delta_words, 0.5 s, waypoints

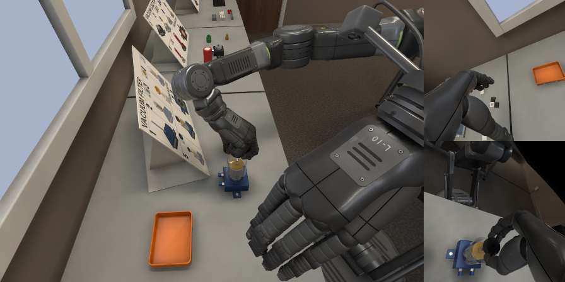R 54 458 376, 0 100 0, 94 0 -35, 25, tips 15 25 124, 24 66 125, 5 65 125, -10 43 56, -22 41 51. L 95 257 112, 0 100 0, 91 0 42, 96, tips 15 12 123, 21 -106 124, 4 -106 125, -13 -107 122, -28 -104 102. Camera 1457, -2 74 67, 100 3 0

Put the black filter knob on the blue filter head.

R right 2 down 4 near 1 tipaway 0 close 14t502526491i498486496m500487495r500500500l501499501 L away 1 tipaway 0
